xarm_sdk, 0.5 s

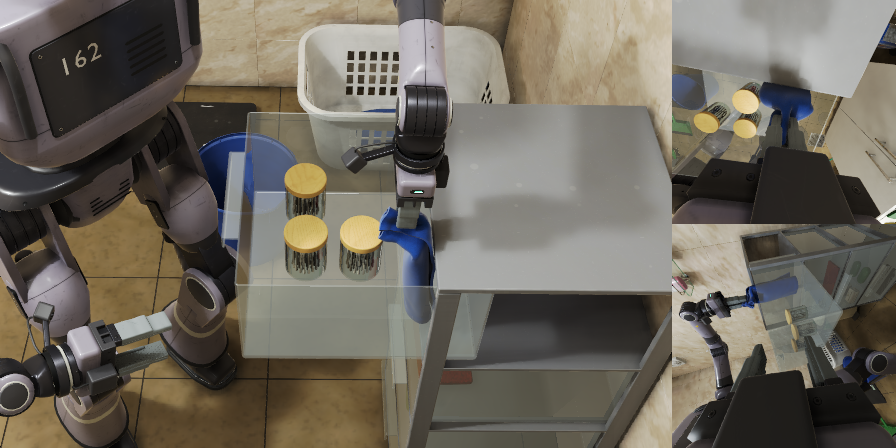R 376 -148 185, 24 95 -21, -6 -21 -98, 56. L 508 215 261, -2 -1 -100, 71 -71 -1, 11. Camera 1005 -475 1258, -43 47 -77, 71 70 3
right.set_servo_cartesian([375.9, -147.7, 184.7, -102.4, 0.2, -14.3])
right.set_gripper_position(502)
left.set_servo_cartesian([507.5, 215.0, 261.4, -179.4, 1.1, 44.9])
left.set_gripper_position(97)

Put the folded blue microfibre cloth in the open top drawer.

right.set_servo_cartesian([376.0, -147.7, 184.8, -102.3, 0.2, -14.3])
left.set_servo_cartesian([462.8, 164.5, 168.8, -179.5, 12.8, 45.4])
left.set_gripper_position(49)
